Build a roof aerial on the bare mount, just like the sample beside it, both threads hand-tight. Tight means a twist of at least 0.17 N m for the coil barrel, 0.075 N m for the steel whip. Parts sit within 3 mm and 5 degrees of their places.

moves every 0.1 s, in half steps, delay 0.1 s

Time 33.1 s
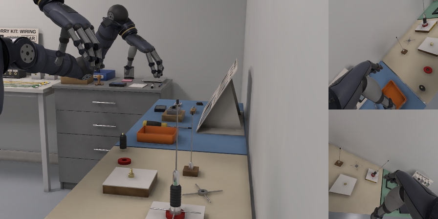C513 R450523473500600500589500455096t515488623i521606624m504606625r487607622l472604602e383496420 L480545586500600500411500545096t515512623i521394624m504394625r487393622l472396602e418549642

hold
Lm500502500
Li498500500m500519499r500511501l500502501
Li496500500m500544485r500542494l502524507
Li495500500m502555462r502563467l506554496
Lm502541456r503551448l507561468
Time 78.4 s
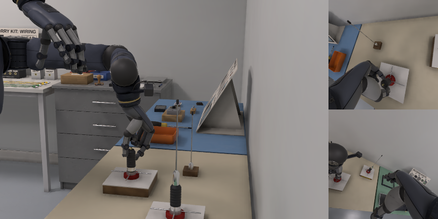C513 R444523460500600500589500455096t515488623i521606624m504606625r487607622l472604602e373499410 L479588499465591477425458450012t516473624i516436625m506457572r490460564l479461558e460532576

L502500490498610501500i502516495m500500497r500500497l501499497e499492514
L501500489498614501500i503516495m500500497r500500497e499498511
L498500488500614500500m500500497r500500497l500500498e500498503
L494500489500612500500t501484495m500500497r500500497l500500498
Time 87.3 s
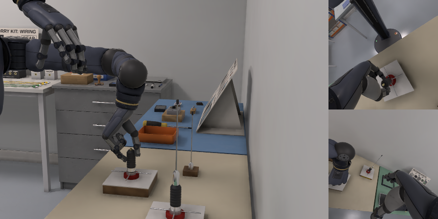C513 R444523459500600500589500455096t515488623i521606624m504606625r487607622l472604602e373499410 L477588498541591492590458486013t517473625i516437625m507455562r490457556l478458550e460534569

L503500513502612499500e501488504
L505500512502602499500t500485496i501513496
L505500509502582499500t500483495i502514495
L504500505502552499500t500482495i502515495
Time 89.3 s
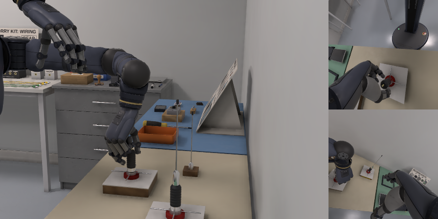C513 R444523460500600500589500455096t515488623i521606624m504606625r487607622l472604602e373499410 L477588497532590528569457559021t516478624i515428625m506456571r490459563l478460556e460534570

L507500496499392498500m500500503r500500502e501496517
L509498498500392500500l501500502e499494521
L510500500500390500500r500501501e500492518
L510498500499390498500m500500501
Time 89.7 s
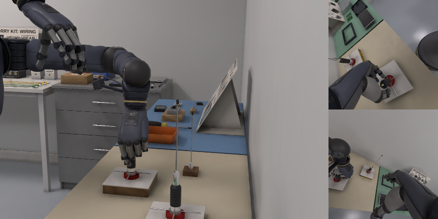C513 R444523460500600500589500455096t515488623i521606624m504606625r487607622l472604602e373499410 L478588497502590543504457590021t515478624i515428625m506456574r490459565l479460559e460533574

L508500504499392498500
L508500506500392500500l500501500
L506500508500390500500
L506500508500390500500e499492508
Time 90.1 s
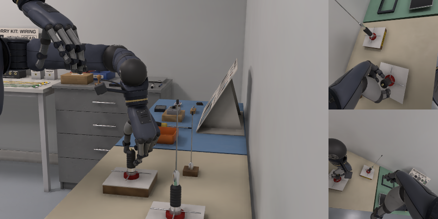C513 R444523460500600500589500455096t515488623i521606624m504606625r487607622l472604602e373499410 L479588497470590531437457565021t515478624i515428625m506456574r490460566l479461559e460532577

L504500507500390500500e499488506
L502498509500390500500e500492500
L498500510500392500500e501500494
L498500510500392500500e501502489
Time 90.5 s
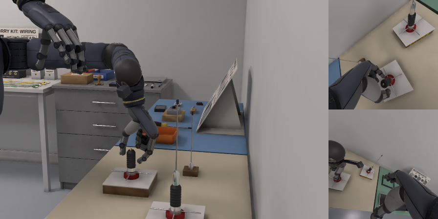C513 R444523460500600500589500455096t515488623i521606624m504606625r487607622l472604602e373499410 L479588498458591499409458498021t515478624i515428625m506456574r490460566l479461559e460530578

L496500508500394500500e501504486
L495498507500410500500e501504486
L495500504501434502500
L498500501501464502500
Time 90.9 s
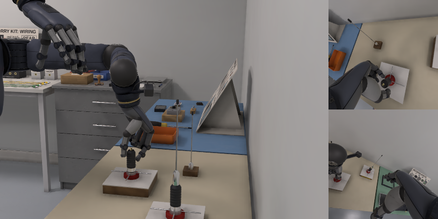C513 R444523460500600500589500455096t515488623i521606624m504606625r487607622l472604602e373499410 L478588499469591471433458439021t515478624i515428625m506456574r490460566l479461559e460531577

L498500501500488500500
hold
L500500500
Lt500496500i500503500
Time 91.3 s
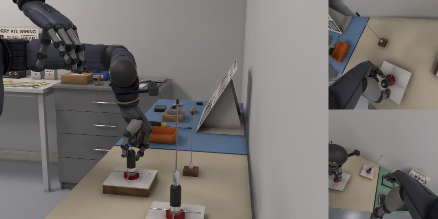C513 R444523460500600500589500455096t515488623i521606624m504606625r487607622l472604602e373499410 L478588499472591468440458433021t515478624i515428625m506456574r490460566l479461559e460532576

Li500504500
Lt500496500i500504500
Lt500496500i500504500
Lt500501500i500504500
Li500504500
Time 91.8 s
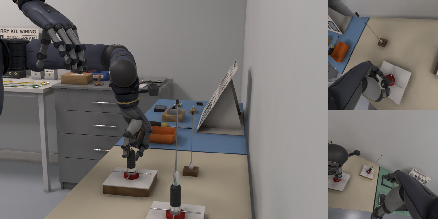C513 R444523460500600500589500455096t515488623i521606624m504606625r487607622l472604602e373499410 L478588499472591468439458433015t516474624i515433625m506456574r490460566l479461559e460532576

L500500500500504500500t500499500i500501500
L502500499500522500500t500492498i501506498m500500499
L503500497500548500500t501486497i502511497m500500497r500500497l501500497
L505500493500578500500t500490498i501509498
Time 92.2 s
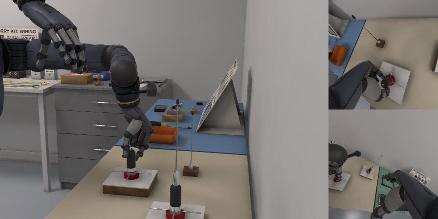C513 R444523460500600500589500455096t515488623i521606624m504606625r487607622l472604602e373499410 L478588499468591472432457440013t516474624i515435625m506456574r490460566l479461559e460532576

L505500491500600500500m500500497r500500497e499492511
L504500489500610500500m500500497r500500497l501499497e499490511
L501500489500614500500t501490498i502510497m500500497e499496506
L498500488500614500500t501488497i502512496m500500497r500500497e500504503
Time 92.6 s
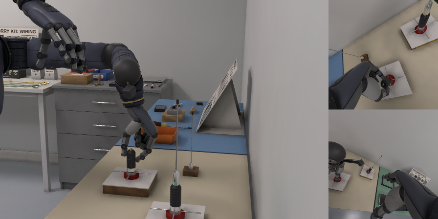C513 R444523460500600500589500455096t515488623i521606624m504606625r487607622l472604602e373499410 L479588498458591501409458502013t515473624i515435625m507456570r490460561l479461555e460530578

L495500488500612500500t501487497m500500497r500500497l500500498e500504497
L492500491498612501500t501485496i502514496m500500497l500500498e500504497
L490500491498614501500t502484495i503515495m500500497r500499498
L488500492500614500500m500500497l500499499
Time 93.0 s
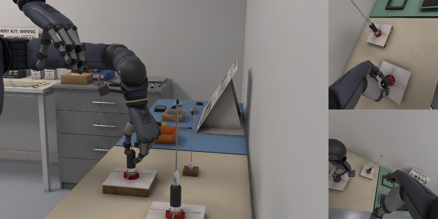C513 R444523460500600500589500455096t515488623i521606624m504606625r487607622l472604602e373499410 L479588498473590533441457569012t515473624i515435625m507456566r491460558l479460553e460531577

L488500495500614500500l500499499
L485500497501614502500m500499498r499499499e500504484
L484498500501614502500e500502482
L486498502501612502500i502514496r500499499l500499499e501504479
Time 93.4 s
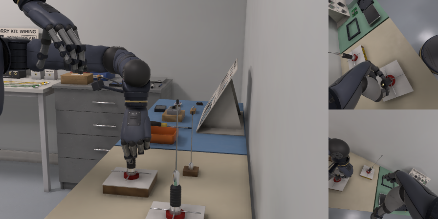C513 R444523460500600500589500455096t515488623i521606624m504606625r487607622l472604602e373499410 L478588497507591542513458590013t515473624i516436625m507455563r490459557l479459552e460533575

L485498504501612502500e499508483
L486498509501614502500e500502482
L488500510503614500500t503483496r499499499e500498484
L491498510503614500500e500500484
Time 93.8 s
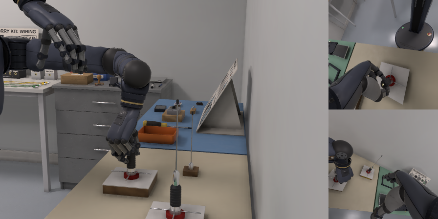C513 R444524460500600500589500455096t515488623i521606624m504606625r487607622l472604602e373499410 L477588497535591522576458550013t515473624i516436625m507455563r490459557l478458551e460534571

L493498514503614500500e499498493
L496500514502614499500e501494494
L499500514502612499500e500492500
L502498514503612500500e500494503
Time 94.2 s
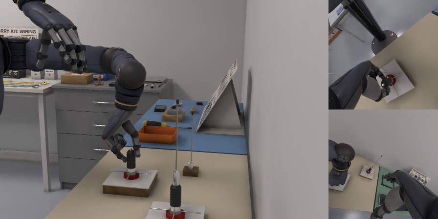C513 R444523459500600500589500455096t515488623i521606624m504606625r487607622l472604602e373499410 L477588498541590488587457476013t516473624i516437625m507455563r490458556l478458551e460533569

L505500512503610500500e501492502
L506498511502592499500e501492507
L505498509502568499500e501492507
L502500506502538499500
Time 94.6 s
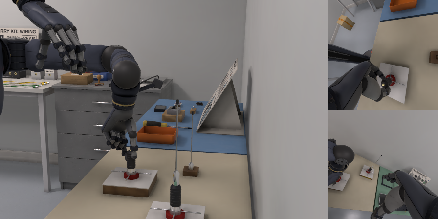C513 R444523459500600500589500455096t515488623i521606624m504606625r487607622l472604602e373499410 L477588498522591464549458423013t517473624i516436625m507455563r490458556l478458551e460532570

hold
Lt500483495i502513496r500499500
hold
Li502511496
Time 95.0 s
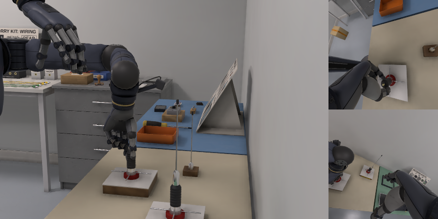C513 R444523459500600500589500455096t515488623i521606624m504606625r487607622l472604602e373499410 L477588499518591462540458418013t517473624i516437625m507455563r490458556l478458551e460531570

Lt500488497i501505499m500501503
Lt499504502i501491503m499502524r500500501
Lt499525502i504471503m498479553r500500503l501501502
Lt499534500i504465501m498450557r500503505l501502505
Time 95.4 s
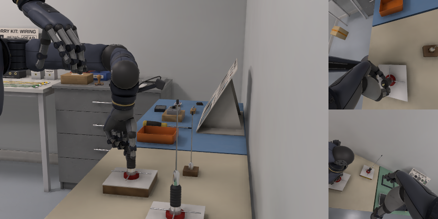C513 R444523459500600500589500455096t515488623i521606624m504606625r487607622l472604602e373499410 L477588499518591463540458418016t516476626i516432627m506459577r490457557l478458551e460531570

Lt500529497i506475498m499445537r500501505l500501505
L502500499t500518496i505484496m502462511l500501503
Lm502480500r500500502l500500502
Lm501488499r500500502l500500502
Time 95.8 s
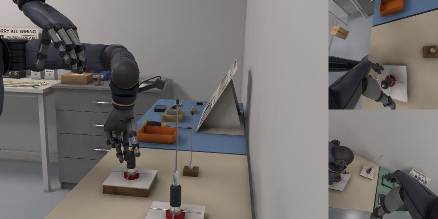C513 R444523460500600500589500455096t515488623i521606624m504606625r487607622l472604602e373499410 L477588499519591463540458419094t515510624i523398625m506403626r490459562l478460556e460531571

Lt500494501i500506501m500505500r500501504l501501503
L498500501500492500500t500489501i500516501m500512500
L497500500500478500500t500485501i500515501
L497500497500456500500t500488500i500512500m500511500l500500501
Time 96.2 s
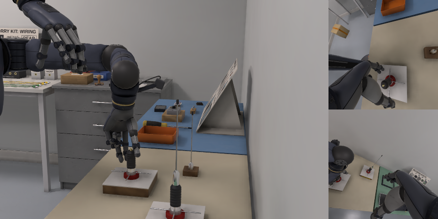C513 R444523460500600500589500455096t515488623i521606624m504606625r487607622l472604602e373499410 L477588499520591463544458420082t515503625i523407625m506406626r490460566l479461559e460531571

L496500495499432498500t500489500i500512500m500512500
L495500494499412498500t500488500i500512500m500512500
L494498492500398500500t500488500i500512500m500512500e499504498
L495500491498392501500t500489500i500505500m500505500e500500497
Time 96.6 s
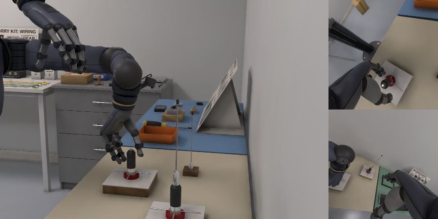C513 R444523460500600500589500455096t515488623i521606624m504606625r487607622l472604602e373499410 L477588498537590479579457455053t515488625i523422625m506420626r490460566l479461560e460533570

L498500488500392500500t500492500i500505500m500506500
L500500490500392500500t500497500m500504500
L502498490499390498500t500501500i500501500m500501500
L505500493499390498500t500496499i500503499m500503499r500500499l500500499e500500516
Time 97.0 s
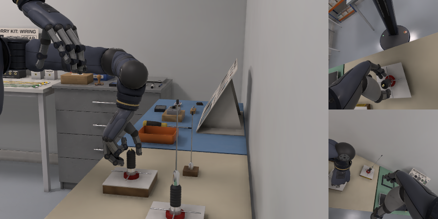C513 R444523460500600500589500455096t515488623i521606624m504606625r487607622l472604602e373499410 L477588497541590513587457526037t515480625i523428625m506427626r490460566l479461560e460534569

L505500493499392498500t500498500i500501500m500501500r501500500l501500500e500494518
L508500494500392500500t500496499i500502499m500503499r500500499l500500499e500496516
L509500495498390501500t500501500i500499500m500499500r500500501l500500501e502496514
L510500497499390498500m500499500e499496521
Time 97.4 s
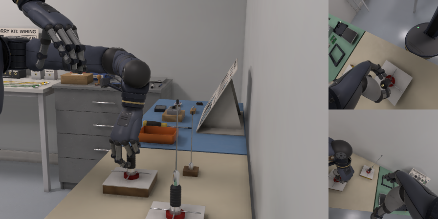C513 R444523460500600500589500455096t515488623i521606624m504606625r487607622l472604602e373499410 L477588497518590539540457581033t515477624i523430625m506429625r490460566l479461559e460534572

L510498500499392498500e499494521
L508498501499392498500e500488518
L509500505500390500500l500500499
L507498505500390500500
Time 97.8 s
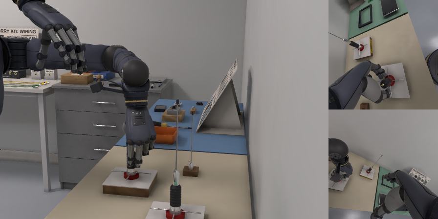C513 R444523460500600500589500455096t515488623i521606624m504606625r487607622l472604602e373499410 L478588497485591540468458585035t515478624i523428625m506428625r490460567l478461560e460532576

L505500506500390500500
L506500508500390500500e499494508
L505500509500392500500e499492506
L502498509500392500500e500494500
